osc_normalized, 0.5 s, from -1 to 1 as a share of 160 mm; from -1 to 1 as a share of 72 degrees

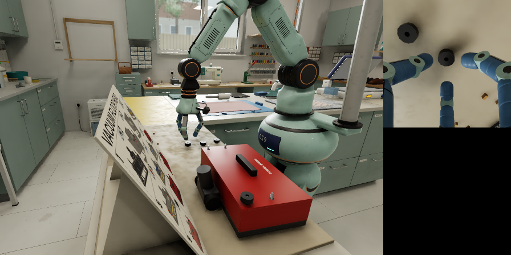R 466 -15 62, 0 1 -100, 100 -4 0, 39, tips 0 -28 146, 24 14 146, -24 14 146. Base. Camera 690 705 353, -30 -90 -33, -95 31 2

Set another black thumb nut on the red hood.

[-0.003, -0.011, -0.052, 0.000, 0.000, 0.000, 0.44, 0.000, 0.000, 0.000, 0.000, 0.000, 0.000, 0.000, 0.000, 0.000, 0.000, 0.000, 0.000]
